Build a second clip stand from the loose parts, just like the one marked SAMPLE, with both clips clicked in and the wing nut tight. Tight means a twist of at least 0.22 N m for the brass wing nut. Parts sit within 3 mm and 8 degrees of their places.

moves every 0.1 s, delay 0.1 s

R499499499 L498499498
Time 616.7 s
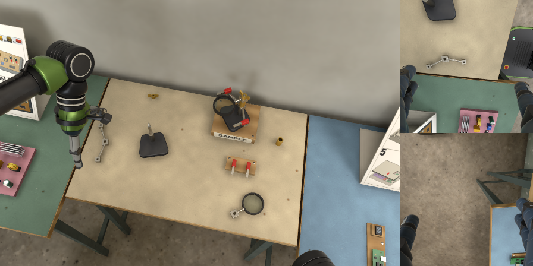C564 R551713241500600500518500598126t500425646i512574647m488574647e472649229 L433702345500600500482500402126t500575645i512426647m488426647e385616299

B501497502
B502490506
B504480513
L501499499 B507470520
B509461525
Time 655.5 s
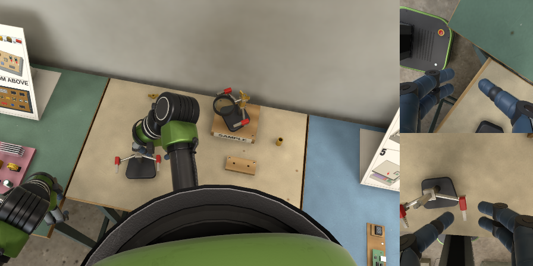C564 R476716340505600500600495502032t500475645i512524647m488523647e502661255 L413724306500600500473500596032t500525646i512476647m488476647e383658211

B499496500
B495484501
R501499499 B489469503
B486459504
B486459503
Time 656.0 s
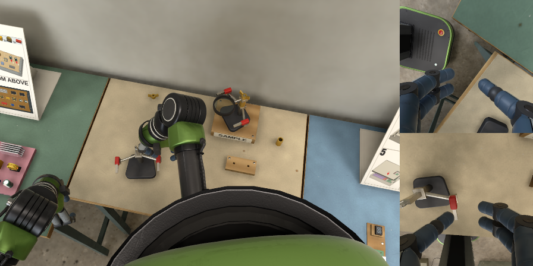C564 R483716339506600500600494502032t500475645i512524647m488523647e509661254 L420725304501600499473501596032t500525646i512476647m488476647e390658209

B489469502
B494485501
hold
hold
hold
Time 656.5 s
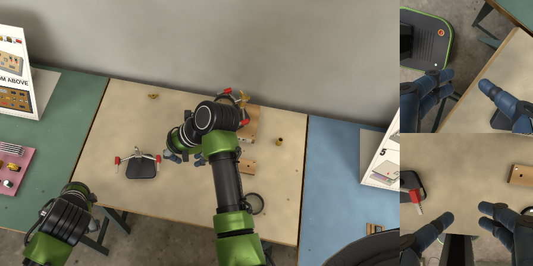C564 R495716336504600501600496503032t500475645i512524647m488524647e522661251 L433724301500600500472500596032t500525646i512476647m488476647e404658205

hold
hold
hold
hold
hold
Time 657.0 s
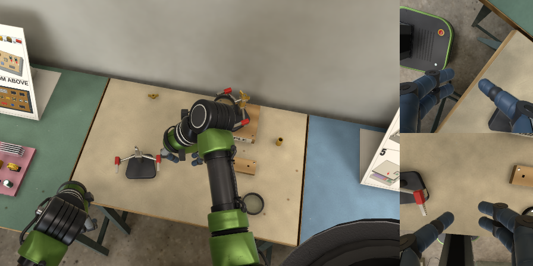C564 R495716336504600500600496503032t500475645i512524647m488524647e521661251 L433724301500600500473500596032t500525646i512476647m488476647e403658206

hold
hold
hold
R519499505500507500500 L496493499500487500500
R539499512501516501500 L491488499500472500500
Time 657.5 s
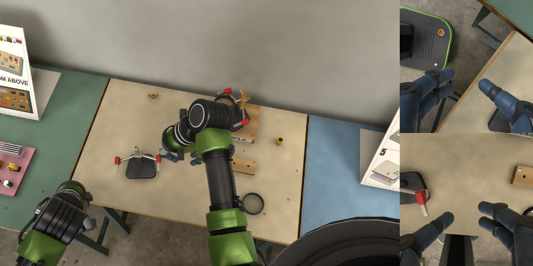C564 R494716336505600500600495503032t500475645i512524647m488524647e521661251 L432724301500600500472500596032t500525646i512476647m488476647e403658206

R558500520501526501500 L489486500500457500500
R566500524502533501500 L490488501500449501500
R571500526502538501500 L492489501500445501500
R573499526502540501500 L492490501500443501500
R573499526501540501500 L492490500500443501500
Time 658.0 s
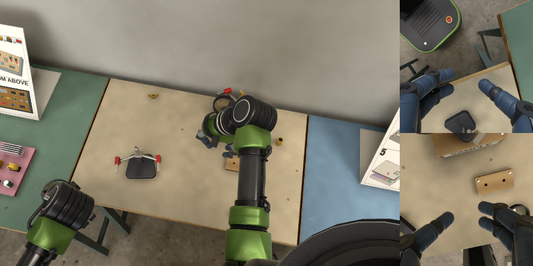C564 R520716346503600500591498460032t500475645i512524647m488524647e524661252 L428719301501600500418501557032t500525646i512476647m488476647e405660212

R573499525501540500500 L492490500501443500500
R573500526501540500500 L492490503506445496500
R572503525501540500500 L492490506513448492500
R568512525501539500500 L491490508519450488500
R561523521501537500500 L491491507521450485500
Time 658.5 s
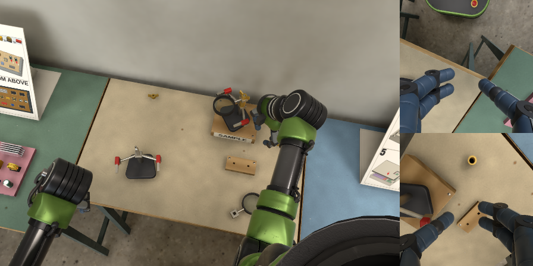C564 R552717357500600500552499415032t500475645i512524647m488524647e530660260 L424715304504599512403507478032t500525646i512476647m488476647e410661220

R543536515501531500500 L491491506519449483500
R524541508501523500500 L492492505516449481500
R509532502500513499500 L492492504512448481500
R502516500 L492493503509448480500
L492493502506448480500
